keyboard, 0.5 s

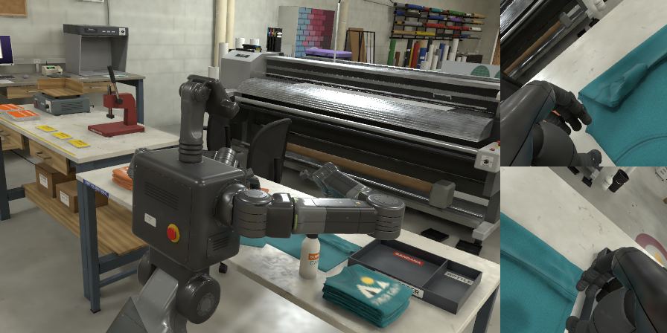R 330 641 1395, 0 100 0, 69 0 72, 32, tips 15 23 124, 21 70 125, 4 70 125, -12 70 122, -27 73 109. L 39 652 1571, 8 99 8, -69 11 -72, 32, tips 15 -23 125, 21 -70 125, 4 -70 125, -13 -71 122, -28 -72 109. Base. Camera 778, 2 31 95, 100 -6 0

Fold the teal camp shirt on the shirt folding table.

R> d5 f4 w5 L> d5 f3 w5 B -16 0 -0.1
